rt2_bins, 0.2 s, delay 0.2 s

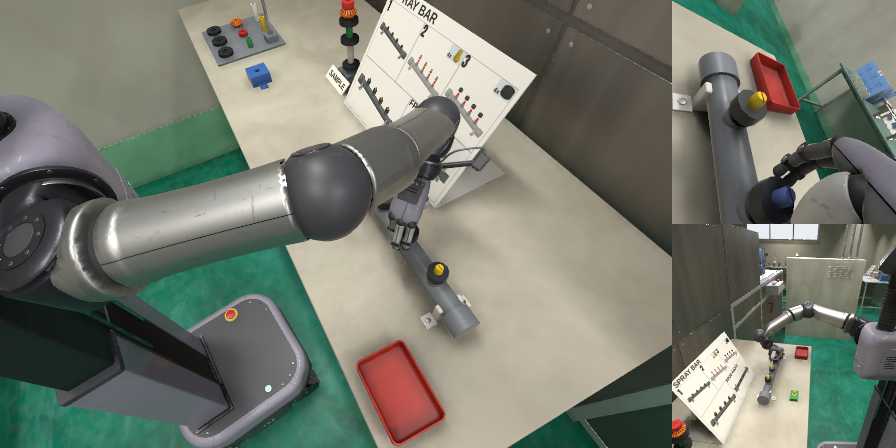R 491 -242 82, 0 0 -100, -89 -46 0, 44, tips 13 11 105, 20 68 106, 6 68 105, -8 34 55. Base. Camera 231 -478 629, 25 50 -83, 83 -55 -8

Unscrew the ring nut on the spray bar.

0 128 128 128 128 128 43 115 128 128 128 128 128 128 128 128 128 128 128 128 128 128 128
